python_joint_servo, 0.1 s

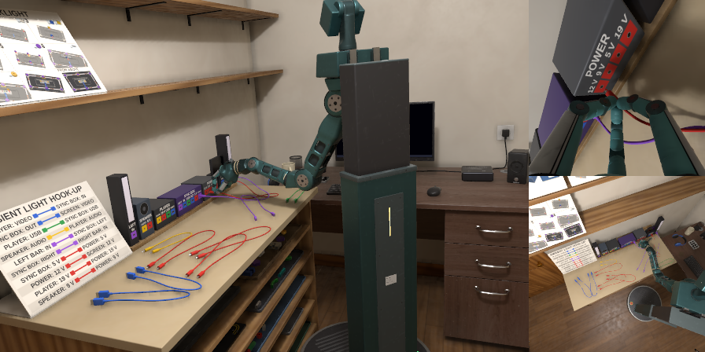R joints -32 23 82 30 -24 151, 595 370 884, 50 48 -72, -53 -50 -69, 1, tips 0 -9 152, 7 4 149, -7 4 149. Torso joints 634. Base. Camera -1302 870 1426, 90 -35 -25, -38 -92 -9
arm.servo_j([-0.553, 0.400, 1.434, 0.523, -0.427, 2.641])
arm.gripper.move(0.001)
arm.move_thumb(0.000, -0.009, 0.152)
arm.move_index(0.007, 0.004, 0.149)
arm.move_middle(-0.007, 0.004, 0.149)
torso.move(0.634)
base.move(0.000, 0.000, 0.000)

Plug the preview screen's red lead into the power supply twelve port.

arm.servo_j([-0.552, 0.403, 1.428, 0.526, -0.426, 2.638])
arm.gripper.move(0.000)
arm.move_thumb(0.000, -0.004, 0.150)
arm.move_index(-0.007, -0.004, 0.138)
arm.move_middle(0.007, -0.004, 0.138)
